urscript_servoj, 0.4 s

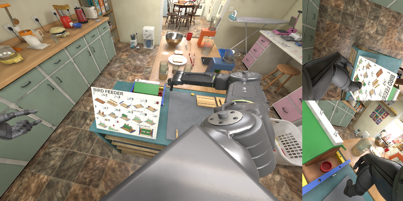R joints 40 76 -65 90 43 -42 62, 503 -496 111, 0 0 -100, 90 -44 0, 20, tips 14 17 91, 14 62 92, 5 36 63, -8 34 55, -18 33 49. L joints 117 66 -118 108 117 -59 135, 505 201 355, 22 -89 -40, 2 -41 91, 25, tips 13 -13 105, 13 -66 106, 6 -37 62, -8 -34 56, -18 -33 50. Torso joints 881. Base. Head -35 52. Camera 116 -44 684, 50 -35 -79, -57 -82 0
servoj([0.7045, 1.3198, -1.1420, 1.5681, 0.7425, -0.7368, 1.0857]) # right
rq_move(193) # right
set_thumb([0.014, 0.017, 0.091]) # right
set_index([0.014, 0.062, 0.092]) # right
set_middle([0.005, 0.036, 0.063]) # right
set_ring([-0.008, 0.034, 0.055]) # right
set_little([-0.018, 0.033, 0.049]) # right
servoj([2.0490, 1.1434, -2.0531, 1.8889, 2.0389, -1.0357, 2.3552]) # left
rq_move(175) # left
set_thumb([0.013, -0.013, 0.105]) # left
set_index([0.013, -0.066, 0.106]) # left
set_middle([0.006, -0.037, 0.062]) # left
set_ring([-0.008, -0.034, 0.056]) # left
set_little([-0.018, -0.033, 0.050]) # left
set_torso([0.881])
set_base([0.000, 0.000, 0.0000])
set_head([-0.6112, 0.9063])

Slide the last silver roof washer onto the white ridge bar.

servoj([0.6457, 1.2600, -1.1595, 1.4616, 0.6952, -0.6365, 1.0953]) # right
set_index([0.013, 0.062, 0.091]) # right
set_little([-0.017, 0.032, 0.050]) # right
set_middle([0.005, -0.037, 0.062]) # left
set_ring([-0.008, -0.034, 0.055]) # left
set_base([0.000, 0.000, 0.0005])
set_head([-0.6084, 0.9065])
